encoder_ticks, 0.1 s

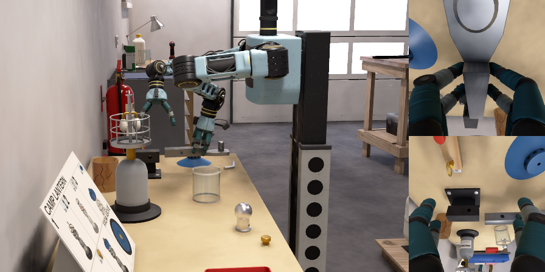R joints 59 63 -66 104 -84 75 33, 462 -211 177, -1 42 -91, -100 -4 0, 112, tips 19 -66 131, 19 66 131, -19 66 131, -19 -66 131. L joints 86 -1 -114 112 -117 78 -144, 302 -61 97, 27 1 -96, -8 100 -1, 25, tips 19 20 131, 19 -21 131, -19 -21 131, -19 20 131. Torso joints 724. Base. Camera 369 1998 614, -4 -97 -22, -100 4 0
2723,2761,1300,3226,1097,2905,2425,112,19,-66,131,19,66,131,-19,66,131,-19,-66,131,3025,2034,754,3325,712,2936,404,25,19,20,131,19,-21,131,-19,-21,131,-19,20,131,724,0,0,2048

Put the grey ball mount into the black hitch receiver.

2723,2762,1300,3228,1097,2904,2426,112,19,-66,131,19,66,131,-19,66,131,-19,-66,131,3014,2026,731,3297,681,2906,382,10,19,-9,116,19,19,107,-19,19,107,-19,-19,107,725,0,0,2048
